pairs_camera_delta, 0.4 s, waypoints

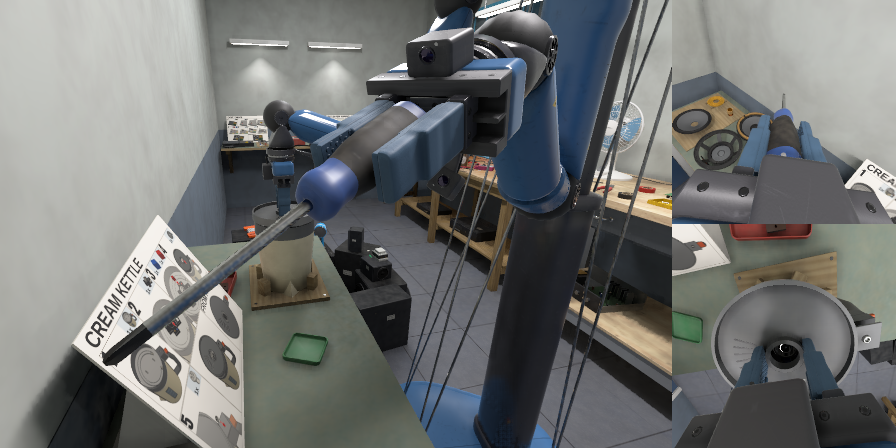R -135 -41 908, -1 94 35, -25 -34 91, 43. L 15 -34 200, -64 53 -56, -75 -24 62, 33. Base. Camera 507, 1 -94 -35

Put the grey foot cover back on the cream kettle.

R: position x=+0 y=+3 z=+2 grip=-10 | L: position x=+0 y=+0 z=+0 rotation rx=-0.1 ry=+0.0 rz=+0.1 grip=-33 | base forward=+0 left=+0 turn_left=+0.0
